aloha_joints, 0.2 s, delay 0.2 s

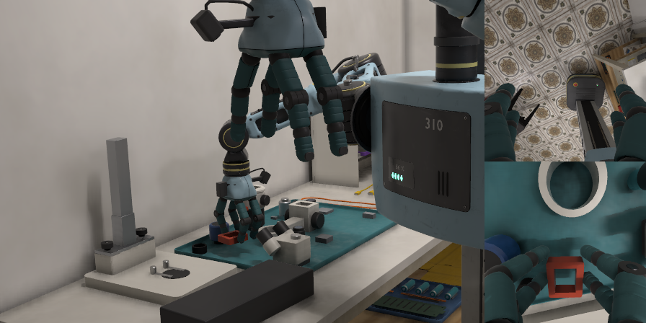R joints 79 137 -103 107 92 -68 -132, 119 -615 50, 0 0 -100, -18 98 0, 35, tips 19 -26 131, 19 25 131, -19 28 131, -19 -28 131. L joints 132 34 -102 65 -63 115 -56, 494 237 430, 0 0 -100, 0 -100 0, 112, tips 19 66 131, 19 -66 131, -19 -66 131, -19 66 131. Torso joints 626. Base. Camera 887 901 567, -45 -87 -20, -88 47 -5
[2.303, 0.596, -1.786, 1.143, -1.092, 2.003, -0.984, 1.00, 0.019, 0.066, 0.131, 0.019, -0.066, 0.131, -0.019, -0.066, 0.131, -0.019, 0.066, 0.131, 1.375, 2.391, -1.793, 1.866, 1.613, -1.188, -2.302, 0.31, 0.019, -0.026, 0.131, 0.019, 0.025, 0.131, -0.019, 0.028, 0.131, -0.019, -0.028, 0.131, 0.626, 0.000, 0.000, 0.000]

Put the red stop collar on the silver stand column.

[2.303, 0.594, -1.786, 1.141, -1.093, 2.004, -0.985, 1.00, 0.019, 0.066, 0.131, 0.019, -0.066, 0.131, -0.019, -0.066, 0.131, -0.019, 0.066, 0.131, 1.338, 2.439, -1.518, 1.891, 1.713, -1.421, -2.306, 0.31, 0.019, -0.026, 0.131, 0.019, 0.026, 0.131, -0.019, 0.017, 0.129, -0.019, -0.016, 0.128, 0.626, 0.000, 0.000, 0.000]
